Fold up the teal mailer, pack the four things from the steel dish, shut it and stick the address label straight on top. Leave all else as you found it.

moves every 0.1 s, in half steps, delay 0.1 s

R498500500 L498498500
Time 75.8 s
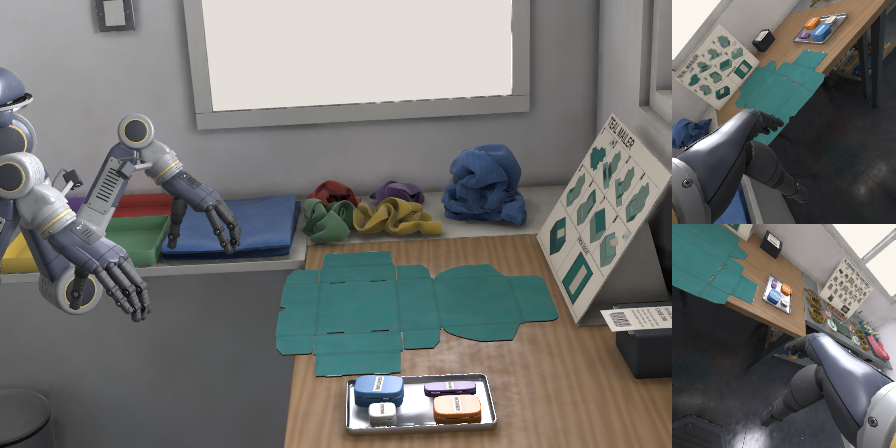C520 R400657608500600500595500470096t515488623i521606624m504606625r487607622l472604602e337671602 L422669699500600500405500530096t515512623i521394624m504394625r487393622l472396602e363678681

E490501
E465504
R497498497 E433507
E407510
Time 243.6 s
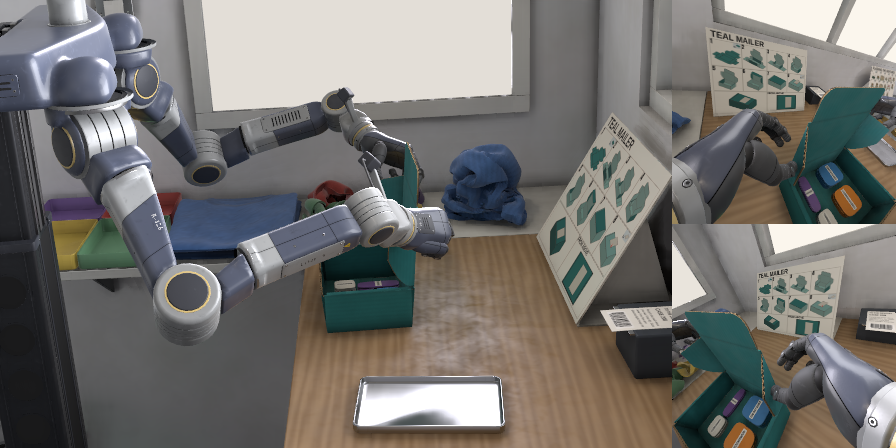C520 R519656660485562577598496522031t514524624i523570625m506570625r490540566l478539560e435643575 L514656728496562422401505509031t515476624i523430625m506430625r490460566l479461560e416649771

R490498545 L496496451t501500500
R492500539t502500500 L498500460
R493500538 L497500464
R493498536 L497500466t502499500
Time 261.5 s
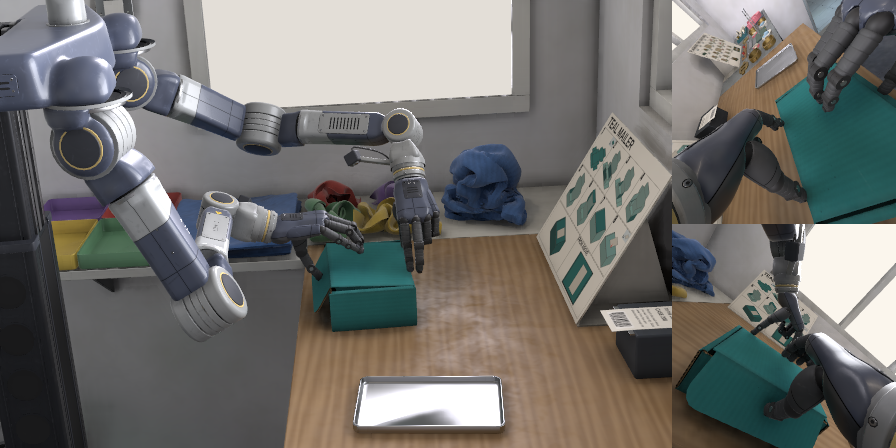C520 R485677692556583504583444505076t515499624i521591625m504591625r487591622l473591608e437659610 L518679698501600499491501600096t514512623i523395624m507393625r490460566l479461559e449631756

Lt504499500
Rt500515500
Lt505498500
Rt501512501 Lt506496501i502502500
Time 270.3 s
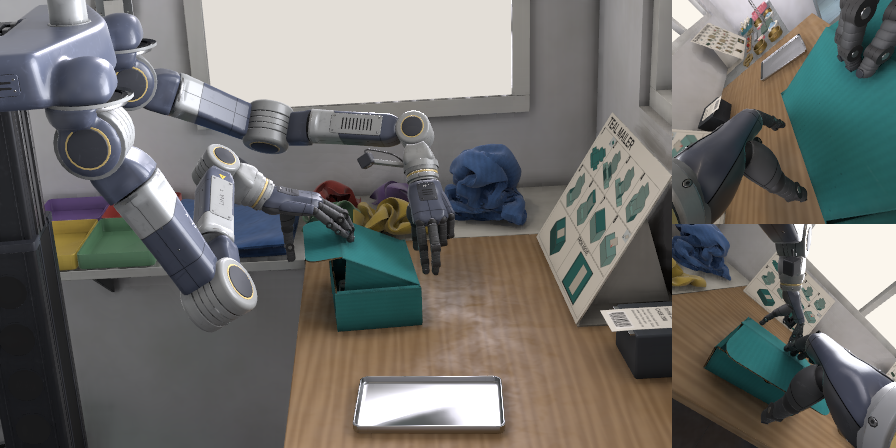C520 R477669692531595502595469507096t515490624i521604625m504604625r487604622l472600605e440658616 L525682699500600500486500599096t515512623i523398625m507394625r490460566l479461559e452629751

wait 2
Rm500499500
hold
L496498498
L496498496
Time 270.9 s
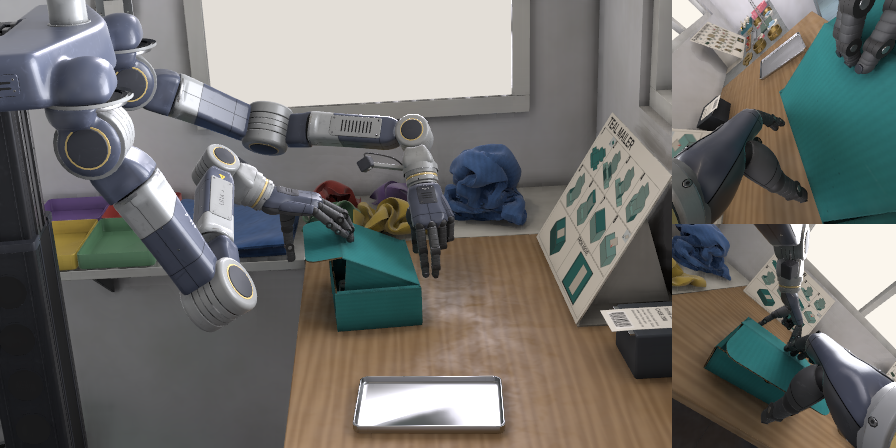C520 R477669692531595502595469507096t515490624i521604625m504604625r487604622l472600605e439658616 L525682699500600500486500599096t515512623i524395625m507394625r490460566l479461559e452629751

Rm501499500
L498498498
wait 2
Rm500499500
hold
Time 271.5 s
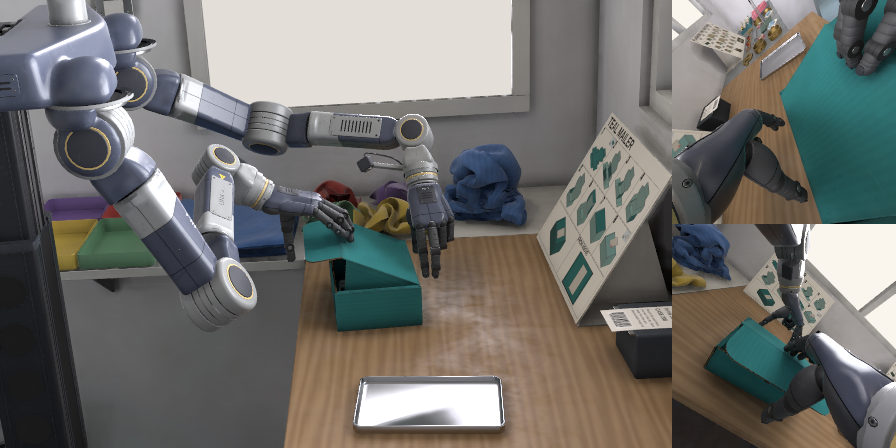C520 R477669692531595502595469507096t515490624i521604625m504603625r487604622l472600605e439658616 L525682698500600500486500599096t515512623i524395625m507394625r490460566l479461559e452629751

hold
Rm499499500
hold
Rm499500500
hold
R500504500500500502500 L494498499
R504510498499500506500 L490498499
R506516499499500510500 L486498499
R504518500499502510500m501500500 L486498499e495498512
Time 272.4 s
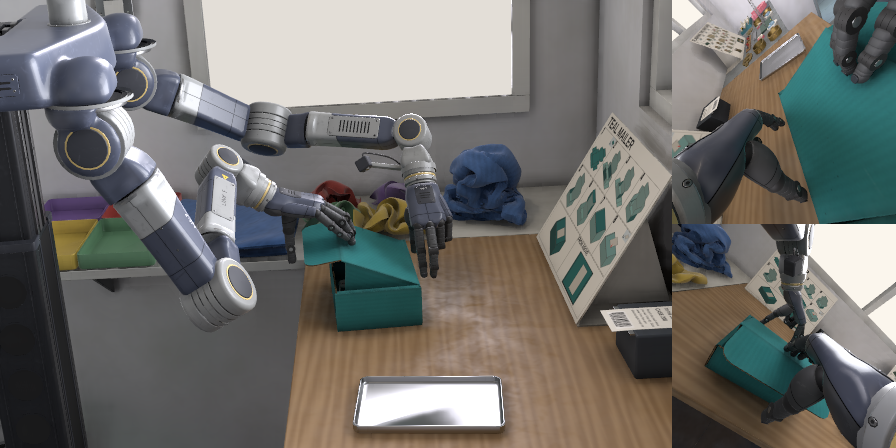C520 R478671692528596502596472507096t515490624i521604625m503604625r487604622l472600605e439658616 L523682698500600500486500599096t515512623i524395625m507394625r490460566l479461559e452630752

R504518500501502510500 L490500499
R504516500501500510500 L494498499
R502510498499500506500
R500504498
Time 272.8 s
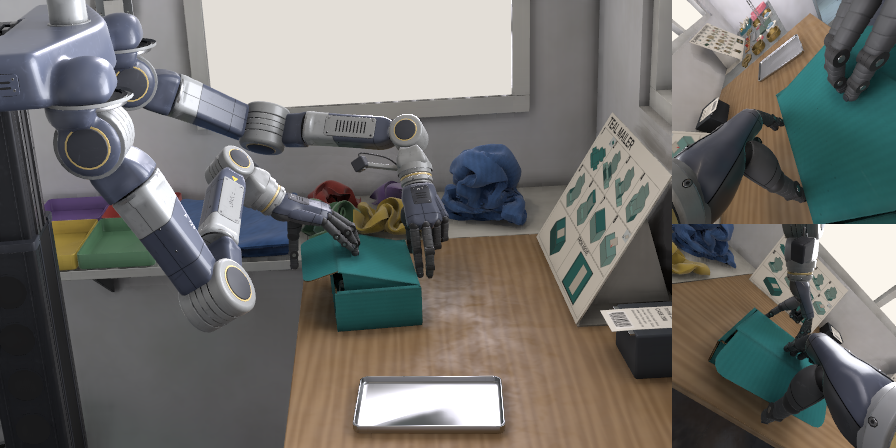C520 R479675692521598502598479507096t515490624i521604625m504604625r487604622l472600605e439659616 L522682698500600500486500599096t514512623i524395625m507394625r490460566l479461559e451630754

hold
hold
hold
Rm499500500
Lt502500500
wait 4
Lt501498500
Lt501496501
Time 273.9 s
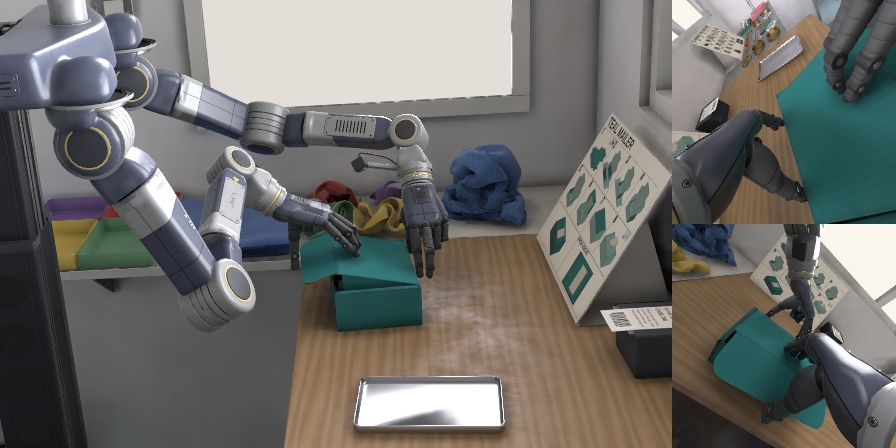C520 R479675692521598501598479507096t515490624i521604625m504604625r487604622l472600605e439659616 L522682698500600500486500599096t515511623i524395625m507394625r490460566l479461559e451630754

hold
hold
Rm501500501
Lt501499500
hold
hold
hold
hold
Rm500500499
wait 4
Rm499499500
hold
hold
Rm500499501
Ri500499500
hold
hold
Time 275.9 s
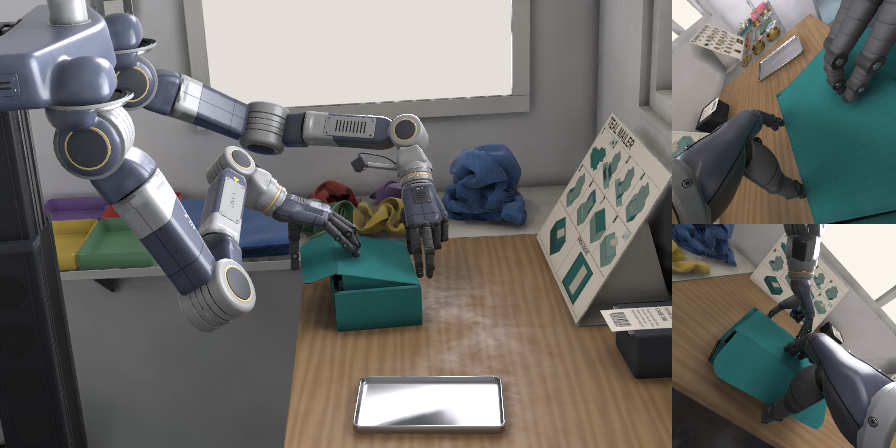C520 R479675692521598501598479507096t515490624i521604625m504604625r487604622l472600605e439659616 L522682698500600500486500599096t516508623i524395625m507394625r490460566l479461559e451630754

hold
R506498501501500494500e508496497
R512494501501500488500e508494495
R516494501501500486500i500501500m501500500
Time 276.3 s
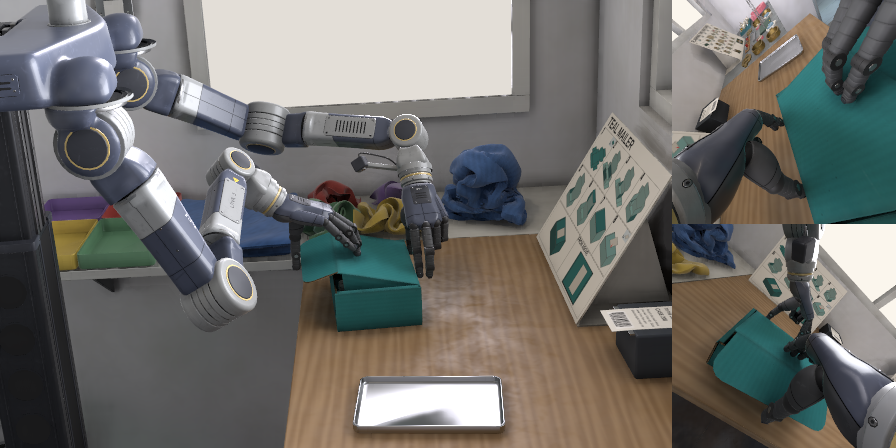C520 R480675692524597501597476507096t515490624i521603625m504603626r487604622l472600605e439658616 L522682698500600500486500599096t516508623i524395625m507394625r490460566l479461559e451630754

R518494502501500488500
R520494502501500488500
R520494502501500488500t500504501i500499500 Lt502500500
R520494502501502490500t500505502m499501500
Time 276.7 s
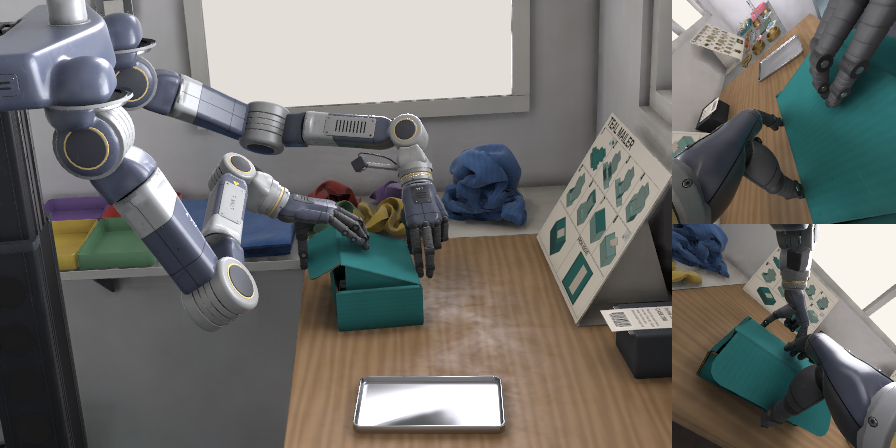C520 R484674693532595502594468507096t515486622i521604625m505603626r487604622l472600605e440658615 L522682698500600500486500599096t514508623i523395625m507394625r490460566l479461559e451630754

R520496500501502494500t500507502 Lt503500500
R522496500t501508503 Lt504500500
R524498500502500500500t501509503
R524500502502500504500t501509503
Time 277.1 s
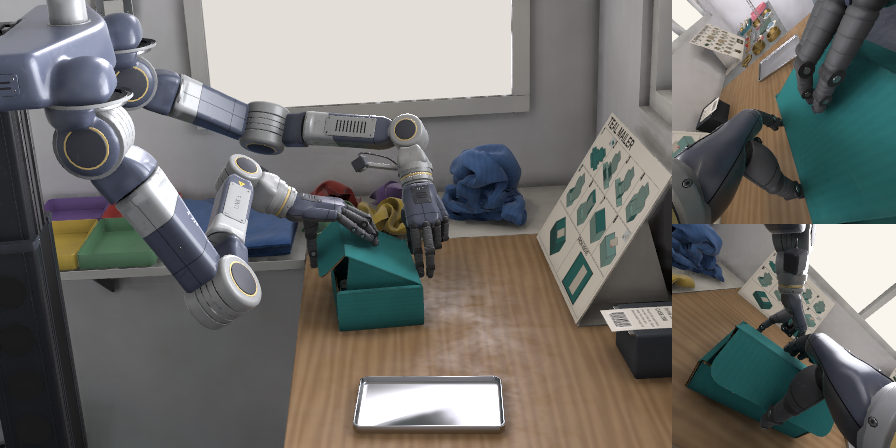C520 R489673694535594502593465506096t514486622i521603625m504604626r487604622l472600604e441657615 L522682698500600500486500599096t514508623i523395624m507394625r490460566l479461559e451630754

R524500500499500506500t501509502 Lt505500500i501498499
R522500500499500506500t501509502
R522502498499500508500
R522502500499500510500
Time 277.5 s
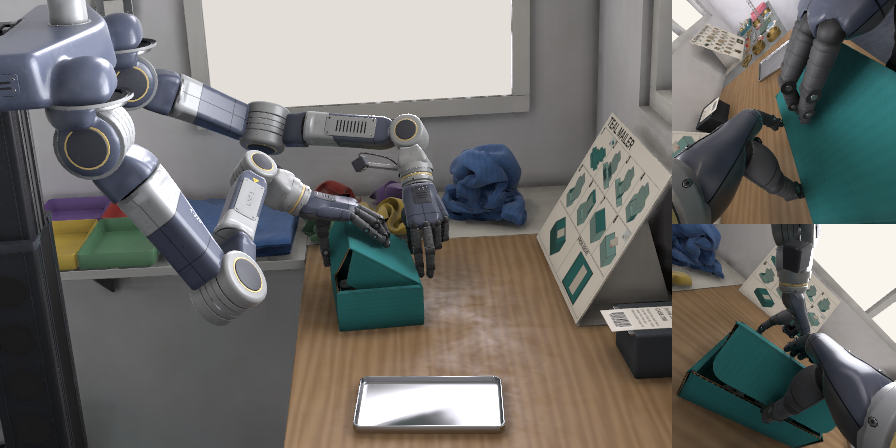C520 R494674694530595502595469507096t515492624i521603625m504604626r487604622l472600604e443656616 L522682698500600500486500599096t515508623i523396625m507394625r490460566l479461559e451630754

R522502500499500510500t501505501 Lt505500500
R514500499t501504501 Li502496499
Lt504500500
Rt501503500 Li502496498
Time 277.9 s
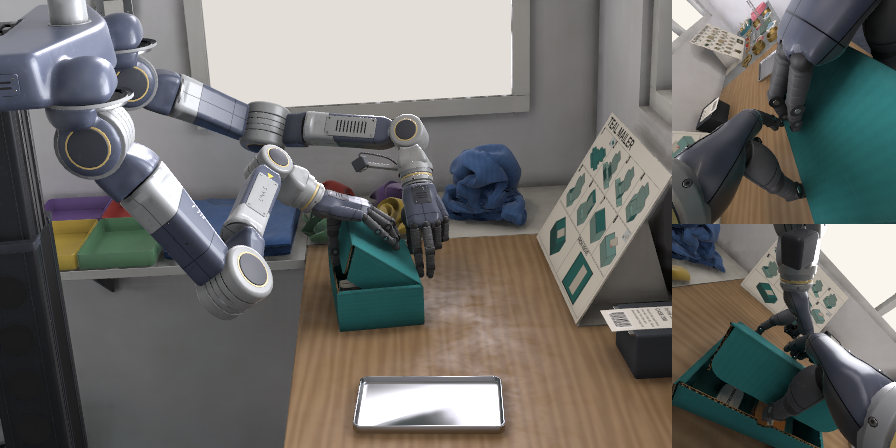C520 R497674694525597501597475507096t515493624i521603625m504604626r487604622l472601604e446654616 L522682698500600500486500599096t516508623i523396625m507394625r490460566l479461559e451630754

Rt501502500 Li501497499
hold
R498500500
Re506494499 Li500501500
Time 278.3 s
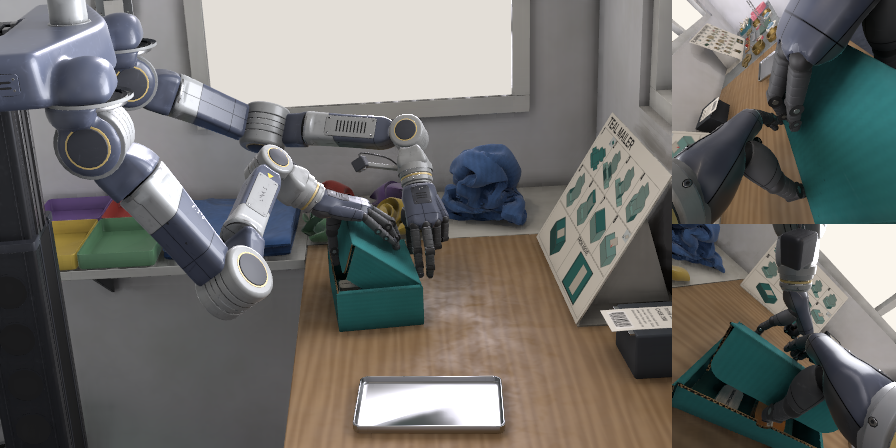C520 R497674694525597501597475507096t515492623i521603625m504604626r487604622l472601604e446654616 L522682699500600500486500599096t517508623i524392623m507394625r490460566l479461559e451630754

hold
Lt502500500i500501500
hold
Li500501501
hold
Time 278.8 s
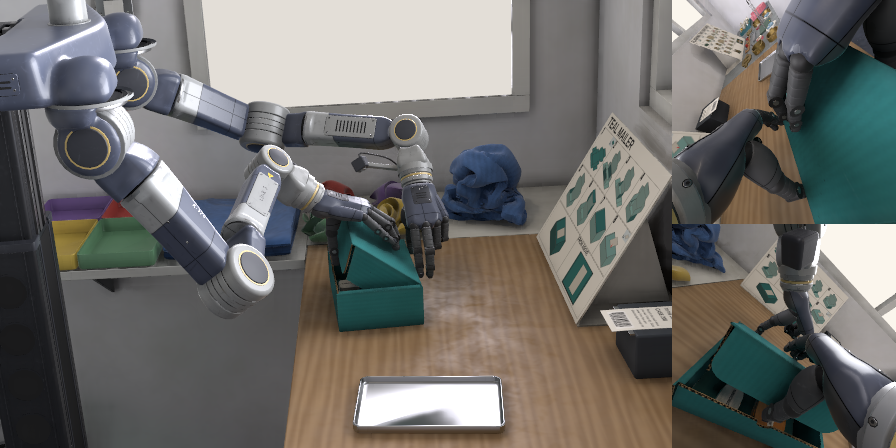C520 R497674694525597501597475507096t515492623i521603625m504604626r487604622l472601604e446653616 L522682698500600500486500599096t516509623i524393623m507394625r490460566l479461559e451630754

R500500500500502502500 Lt502500500
R500504500499502508500
R502508500501500514500
R502508500500500518500 Li501501500
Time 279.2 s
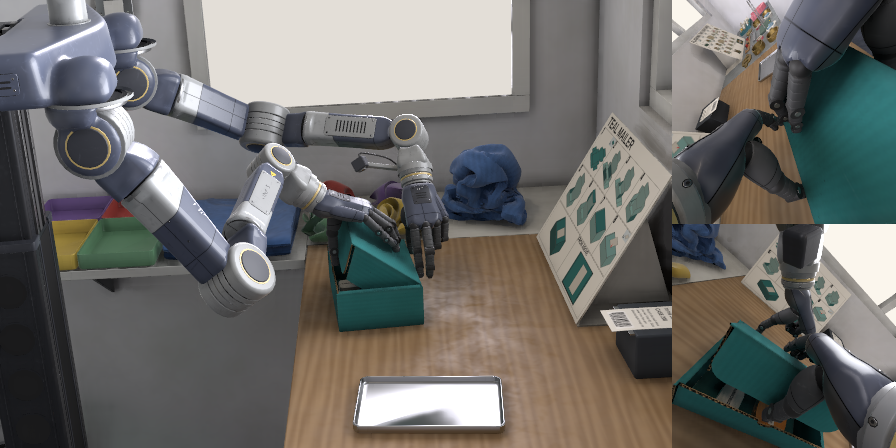C520 R497675694521598501598479506096t515492623i521603625m504604626r487604622l472601604e447653617 L522682698500600500486500599096t516509623i524393624m507394625r490460566l479461559e451630754

R500508500498500520500
R500512498498500522500m501498500 Li501501500
R498516498498500520500i500497501m501496500
R496516498499500514500m501494501
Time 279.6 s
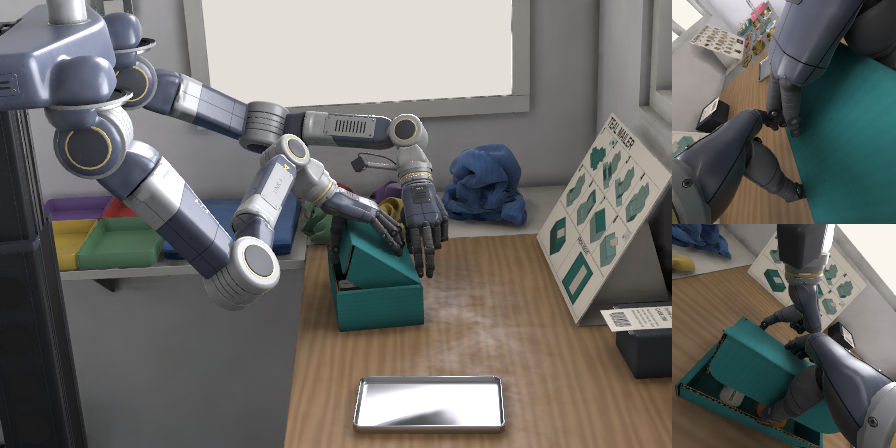C520 R498675694509600501599491507096t516492623i521607623m504608624r487606621l472601604e449651618 L522682698500600500486500599096t516509623i524394624m507394625r490460566l479461559e451630754

Ri500495502
Ri500494502m501493502r500498500 Lt503500500i501502500
Li500503501
Ri500493502m501492502 Li500504501
Rt499503500 Li500505502
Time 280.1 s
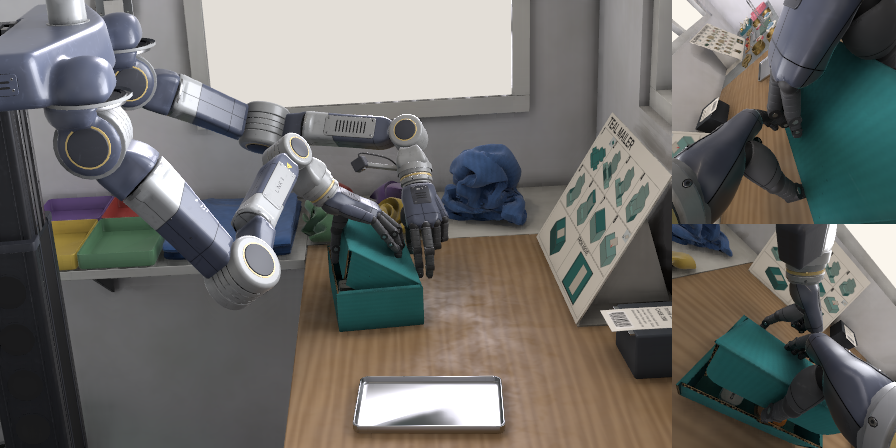C520 R498676694508600501599492507096t516491623i521606624m504607624r487605621l472601604e449651619 L522682698500600500486500599096t516509622i524395624m507394625r490460566l479461559e451630754

Ri500493502m500492502 Li501506502
Ri500492502m500491502r500499501 Li501506502
Ri500490502
Ri499489503m501490503
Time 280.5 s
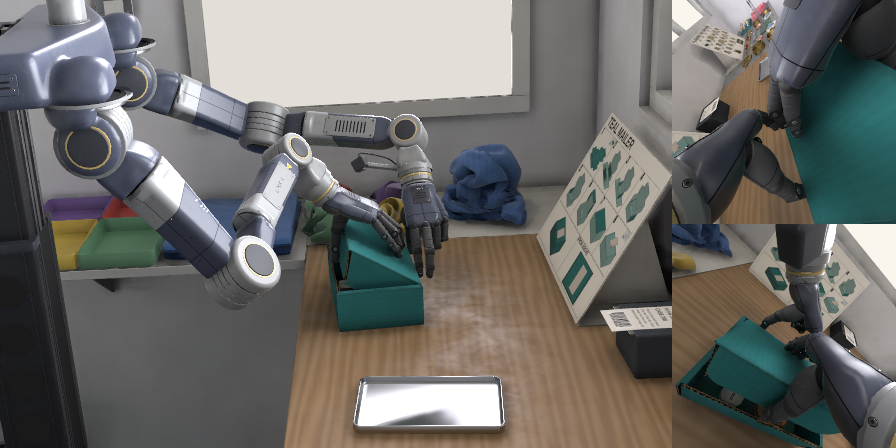C520 R498675694508600501599492507096t516492623i521605624m504606624r487604622l472602604e449651619 L522682698500600500486500599096t516509622i523401626m507394625r490460566l479461559e451630754

Rt499503501i499488503
Rt499504501i499487503m501490502
Ri500486504
Ri500485503m501490501 Li501501500
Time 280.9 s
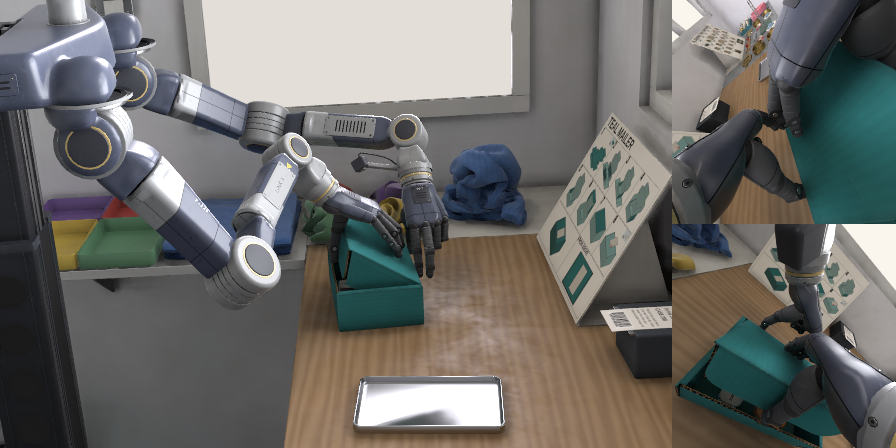C520 R498675694508600501599492507096t516490623i521604625m504605625r487604622l472602604e449651619 L522682698500600500486500599096t516509622i523402626m507394625r490460566l479461559e451630754

Rt499505501 Li501500500
Rm501490501
Rt498505501r500501500
Ri499486503
Rm500490502
Rm500489502 Li500500499
hold
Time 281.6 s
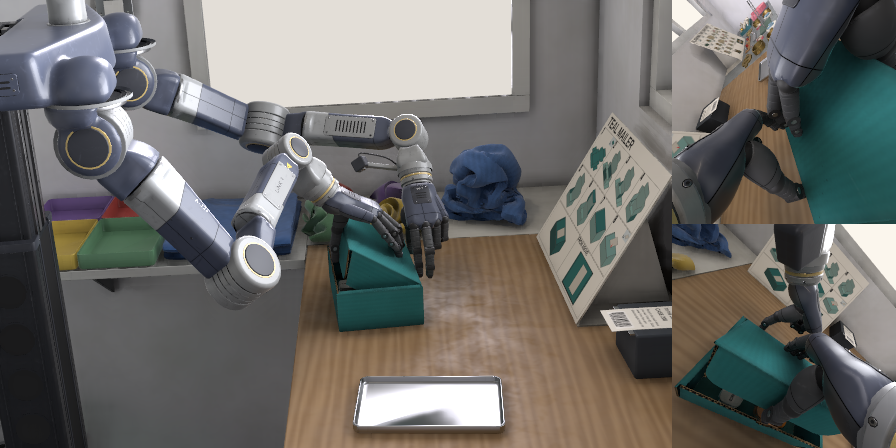C520 R498675694508600501599492506096t515490623i521603625m504605625r487605622l472602604e449651619 L522682698500600500486500599096t516509622i523401626m507394625r490460566l479461559e451630754

Li500499500
Li500502501
Ri500486503m501489501
Li501501500
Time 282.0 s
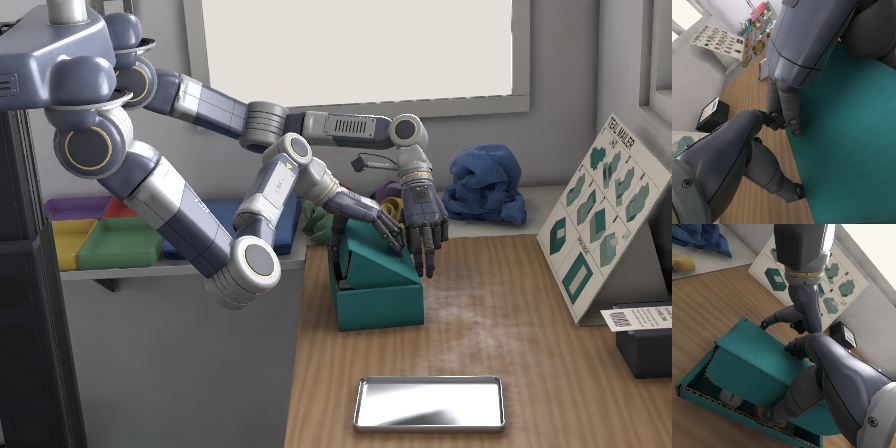C520 R498675694508600501599492507096t515490623i521603625m504605625r487605622l472602604e449651619 L522682698500600500486500599096t516509622i523401626m507394625r490460566l479461559e451630754

Rm501488501
Li501500500
Li501501500
Li501500500
Li501500500
Li501501500
R490514495498500500500
R487512491499500486500
R487508491501500490500 Li500501501
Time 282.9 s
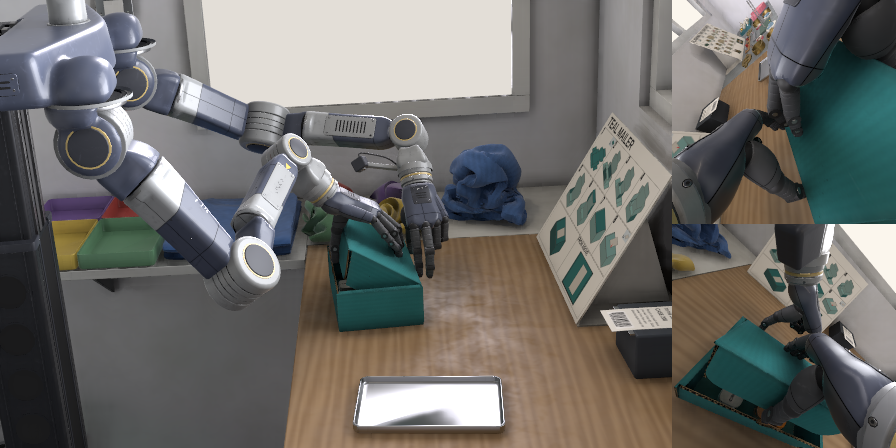C520 R498675694511599501599489507096t515490623i521602625m504603625r487605622l472602604e449652618 L522682698500600500486500599095t516509622i523403626m507394625r490460566l479461559e451630754

R491506493500500500500 Lt500501501i500498500
Lt497503501i500492499
R496506498m500495501 Lt497503500i500492498
Rt499504501m500496501 Li500494498
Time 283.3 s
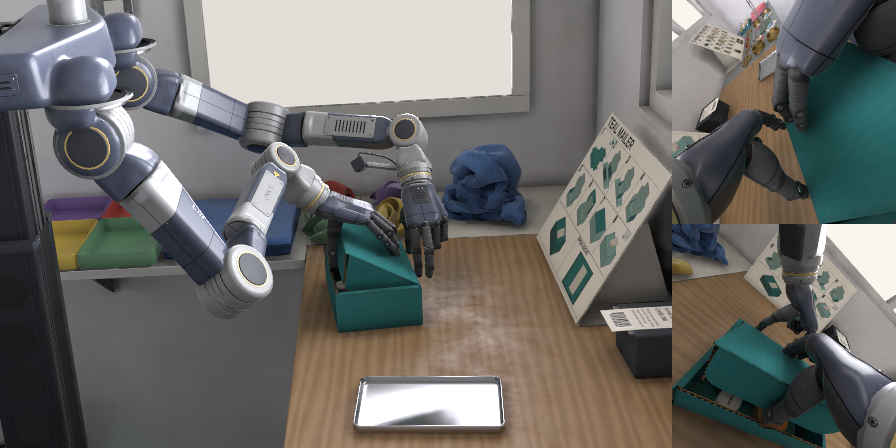C520 R497676693518598502598482507093t515491623i521598626m505599626r487605622l472602604e446654616 L522682698500600500486500599096t518510623i524402626m507394625r490460566l479461559e451630754

Ri500498500m499489499r500494500l500492504 Li500497499
Ri500495500m499484499r500484502l500491504
Rr500484502
Rr500487500
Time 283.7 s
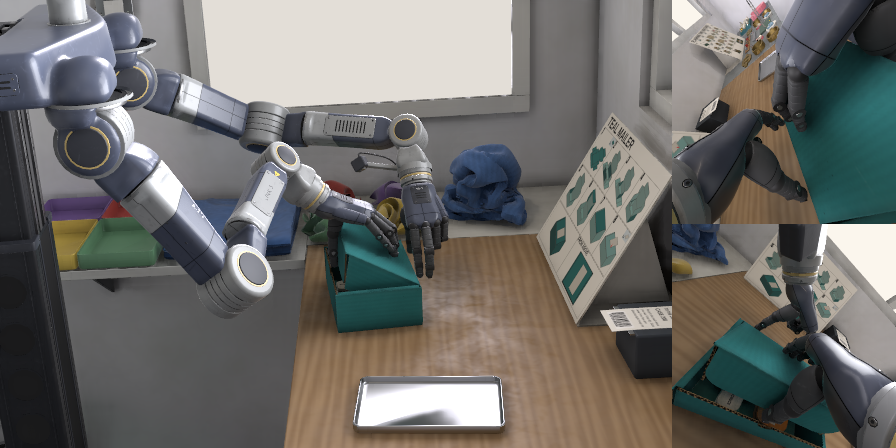C520 R497676693517598501598483507092t515491623i521598626m504598625r487598623l472595607e446653616 L522682698500600500486500599096t515512623i524394624m507394625r490460566l479461559e451630754

Ri500497501m500487500r500484500
Ri500497500m500488500r500482500
Rt498505501r500482499
hold
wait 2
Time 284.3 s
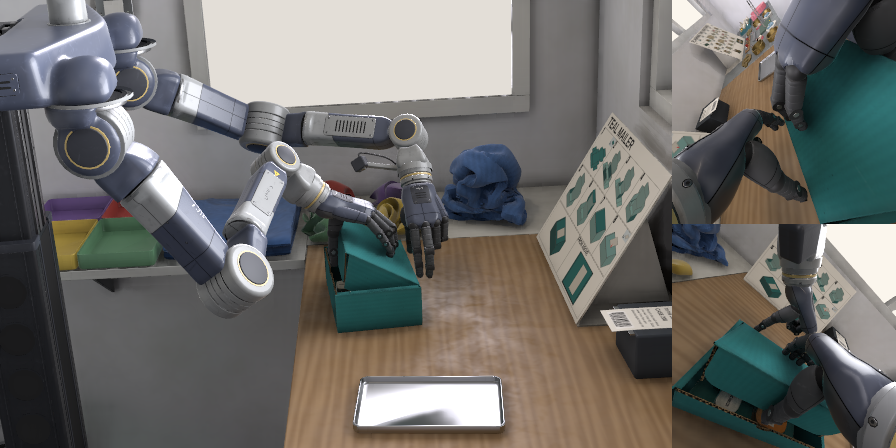C520 R497675693518598501598482507090t515490623i521595626m504595626r487590623l472592608e446653616 L522682698500600500486500599096t515512623i524394624m507394625r490460566l479461559e451630754

Ri500498500r501491499
hold
Ri500497500
hold
hold
Rr500491499
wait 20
R492514497500502502500
R490516497500502498500
R490518497500500498500
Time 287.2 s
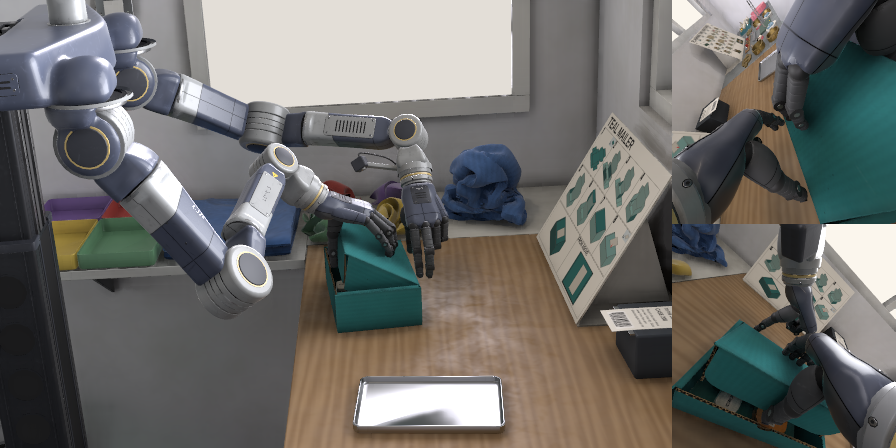C520 R497676693521598501598479507090t515490623i521594625m504595626r487589621l472592608e446654616 L522682698500600500486500599096t515512623i524394624m507394625r490460566l479461559e451630754

R490518497500500496500e495506493
R490518497500502496500
R490516497500502498500
R492514497
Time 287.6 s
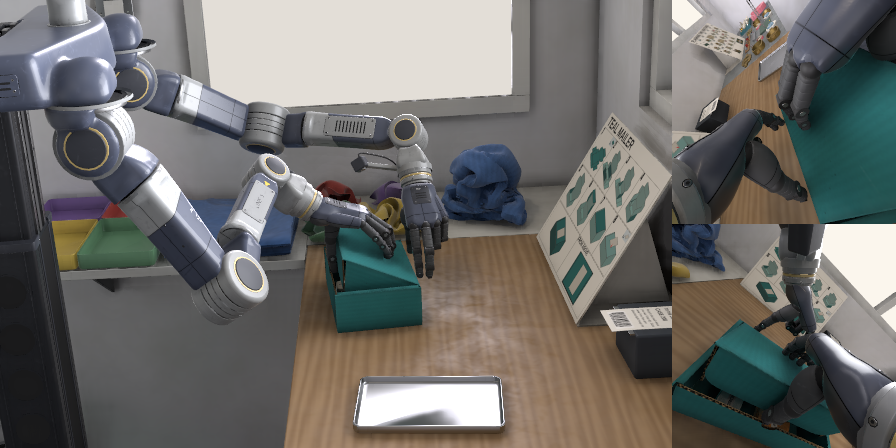C520 R497677693528596501596472507089t515490623i521594625m504595626r487589621l472592608e444655615 L522682698500600500486500599096t515512623i524394624m507394625r490460566l479461559e451630754

R492512497502502504500
hold
hold
R494512497499500506500
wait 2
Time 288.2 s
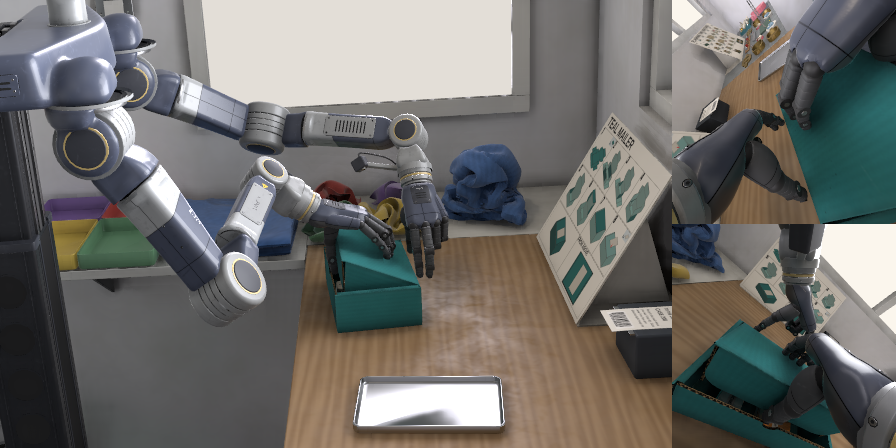C520 R497677693529596502595471507089t514490623i521594625m504595626r487589621l472592608e443656614 L522682698500600500486500599096t515512623i524394624m507394625r490460566l479461559e451630754

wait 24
Rt498489497i500500501m500499500r500499500
Rt497481492i500499500m500499500r500499500
Rt497481491i500499500r500499500
Rt497482489
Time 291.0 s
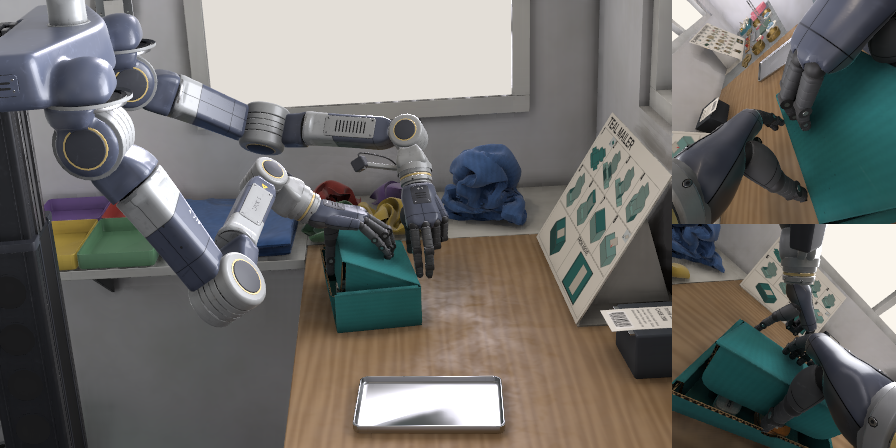C520 R496678693529596502595471507096t513483621i521596625m504596625r487591621l472592608e443656614 L522682698500600500486500599096t515512623i524394624m507394625r490460566l479461559e451630754

R494508499
Rt495487490
Rt494487490
hold
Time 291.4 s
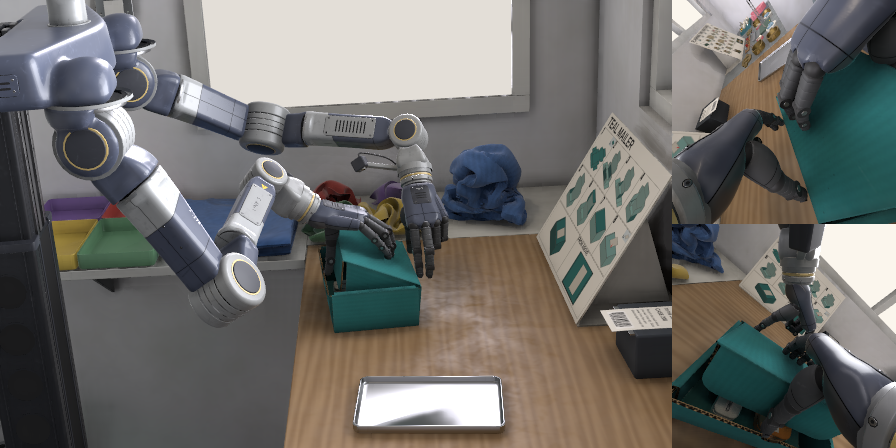C520 R497678693529596502595470506096t512480619i521596625m504597625r487591621l472592608e443656614 L522682698500600500486500599096t515512623i524394624m507394625r490460566l479461559e451630754

hold
hold
hold
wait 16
Rt498509503
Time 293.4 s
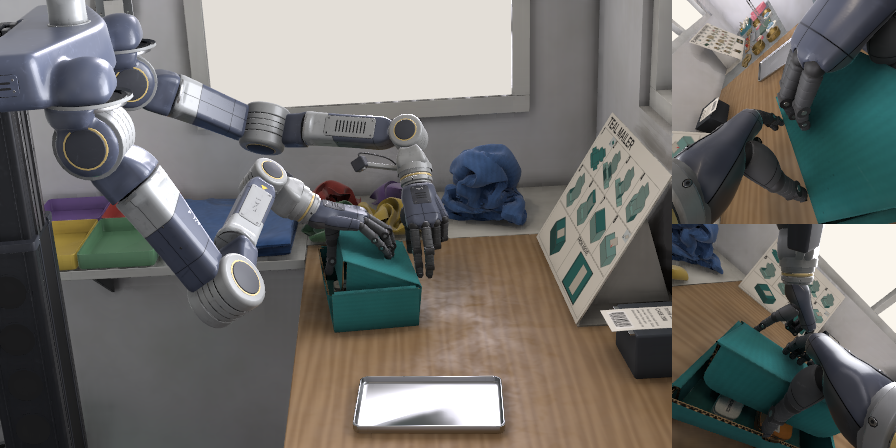C520 R497678693530595503595470506096t512480619i521596625m504597625r487592621l472592608e443656614 L522682698500600500486500599096t515512623i524394624m507394625r490460566l479461559e451630754

Rt498510504
hold
Rt501506502m500496500
Rt501504501
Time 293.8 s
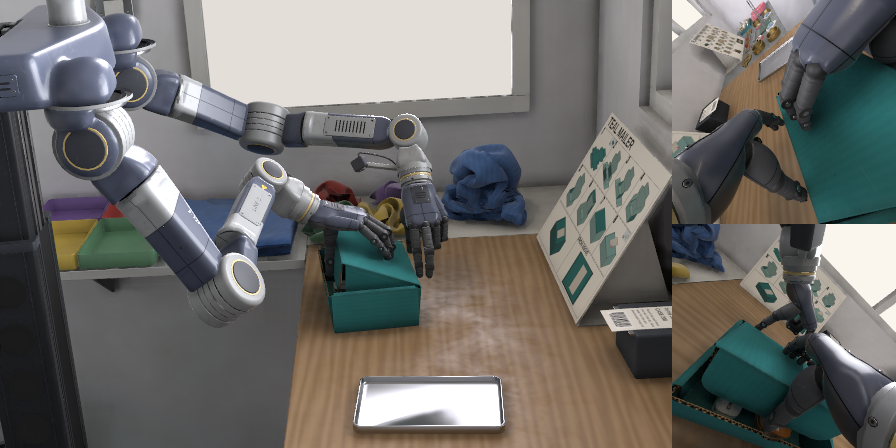C520 R496678693529596502596471506096t510484621i521596625m504597625r486592621l472592608e443656614 L522682698500600500486500599096t515512623i524394624m507394625r490460566l479461559e451630754

Rt501503501
hold
hold
hold
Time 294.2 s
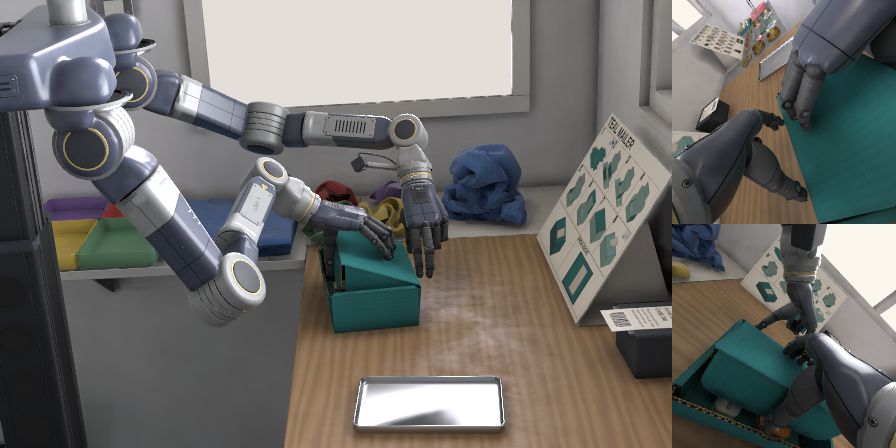C520 R496678693528596502596472507096t511484621i521596625m504597625r487592621l472592608e443656614 L522682698500600500486500599096t515512623i524394624m507394625r490460566l479461559e451630754

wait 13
R496510498499500514500
R498512498498500526500
R500508498497502532500
R498504498497502534500
